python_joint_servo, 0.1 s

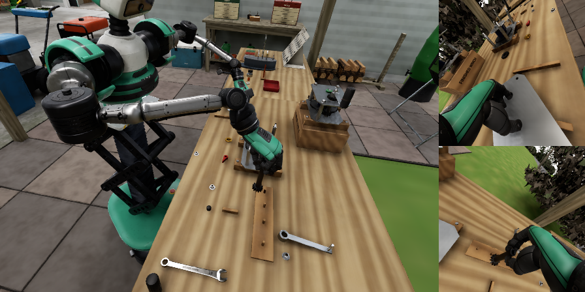R joints 101 47 -91 85 -111 64 -137, 640 -220 1023, 0 0 -100, 100 0 0, 7, tips 15 36 124, 24 57 125, 7 58 125, -10 43 56, -22 41 51. L joints 93 96 -107 110 112 -42 -48, 405 381 868, 0 0 -100, -69 72 0, 30, tips 15 -15 125, 15 -77 126, 6 -44 74, -10 -40 66, -21 -39 59. Torso joints 262. Base. Camera 662 -687 1447, -24 74 -62, 93 35 5
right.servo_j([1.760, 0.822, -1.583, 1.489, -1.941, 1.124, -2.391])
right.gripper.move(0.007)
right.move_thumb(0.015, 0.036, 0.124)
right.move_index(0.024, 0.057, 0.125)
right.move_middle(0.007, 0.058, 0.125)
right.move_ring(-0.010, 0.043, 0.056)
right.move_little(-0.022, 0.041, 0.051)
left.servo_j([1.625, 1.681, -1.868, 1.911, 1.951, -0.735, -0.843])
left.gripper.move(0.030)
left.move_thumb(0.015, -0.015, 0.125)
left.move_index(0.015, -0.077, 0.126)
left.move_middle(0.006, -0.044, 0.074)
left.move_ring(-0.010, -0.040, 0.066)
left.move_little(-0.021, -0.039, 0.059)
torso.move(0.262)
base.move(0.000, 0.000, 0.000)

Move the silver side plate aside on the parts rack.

right.servo_j([1.761, 0.823, -1.582, 1.491, -1.941, 1.125, -2.390])
right.gripper.move(0.000)
right.move_thumb(0.019, 0.049, 0.120)
right.move_index(0.022, 0.048, 0.121)
right.move_middle(0.007, 0.055, 0.123)
right.move_little(-0.021, 0.041, 0.051)
left.servo_j([1.625, 1.682, -1.868, 1.913, 1.950, -0.734, -0.842])
left.gripper.move(0.007)
left.move_thumb(0.017, -0.033, 0.122)
left.move_index(0.018, -0.058, 0.122)
left.move_middle(0.006, -0.044, 0.071)
left.move_ring(-0.010, -0.040, 0.063)
left.move_little(-0.021, -0.039, 0.056)
